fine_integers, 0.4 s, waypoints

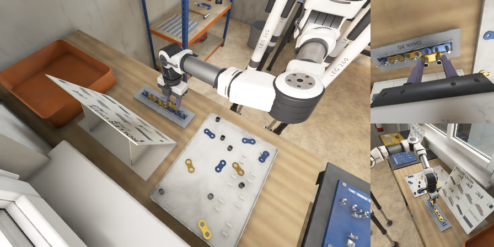R 588 -329 886, 6 0 -100, -1 100 0, 45. Base. Camera 928 -24 1473, -42 -30 -86, -58 81 0
58795,-32891,88639,-140,30784,-66,4488,0,0,0

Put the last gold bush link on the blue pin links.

58773,-33003,88304,-103,30777,-79,3490,-9,-26,0
